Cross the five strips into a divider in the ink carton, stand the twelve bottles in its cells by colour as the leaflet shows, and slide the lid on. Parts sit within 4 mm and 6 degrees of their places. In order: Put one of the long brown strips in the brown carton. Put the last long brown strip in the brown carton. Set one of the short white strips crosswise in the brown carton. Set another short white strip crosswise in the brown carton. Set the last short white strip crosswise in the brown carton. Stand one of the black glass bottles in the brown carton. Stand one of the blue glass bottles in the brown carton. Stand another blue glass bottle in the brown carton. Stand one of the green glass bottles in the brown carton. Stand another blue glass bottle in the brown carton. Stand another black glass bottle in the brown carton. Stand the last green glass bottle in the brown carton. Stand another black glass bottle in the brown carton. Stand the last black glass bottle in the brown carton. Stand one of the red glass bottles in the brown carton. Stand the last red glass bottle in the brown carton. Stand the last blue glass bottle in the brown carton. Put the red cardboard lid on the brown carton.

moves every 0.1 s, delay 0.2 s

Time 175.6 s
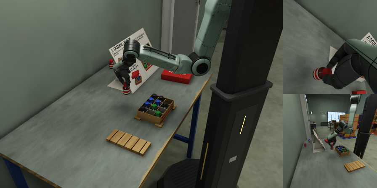C534 R479668524521597508437507577009t519536648i521573650m508554576r487551567e570635512

B439503454
R500500500501500500500 B440503455
B442503456
B445502458
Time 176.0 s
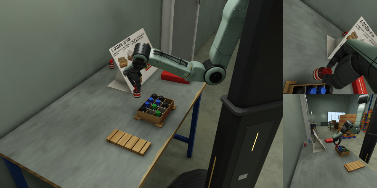C534 R494668516522597505449507586009t519536648i521573650m508554576r487551567e582635490

B449502461
B455502464
R499500501 B461502470
R499500501 B467501476
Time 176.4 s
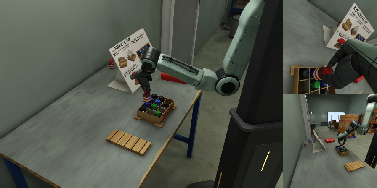C534 R506668506523597503461506592009t519536648i521573650m508554576r487551567e590635469

B475501482
R499500500 B483501487
B491501493
hold
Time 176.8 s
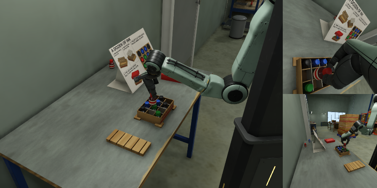C534 R512668499523597502468506595009t519536648i521573650m508554576r487551567e594635456

hold
hold
Rt503515496i502486496
hold
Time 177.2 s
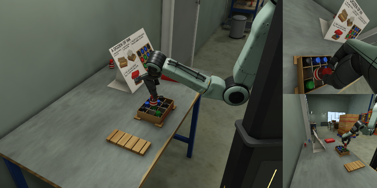C534 R513668498523597501469506595009t519536648i521573650m508554576r487551567e594635454

hold
hold
hold
R498498500 B500500500
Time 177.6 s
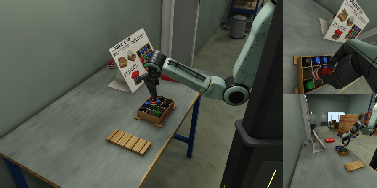C534 R513668498523597501469506595009t521536648i521574650m508554576r487551567e594635454

R496497498500501500500
R493502496499502500500t501514496i503484495
R491510496499502500500
R493513498
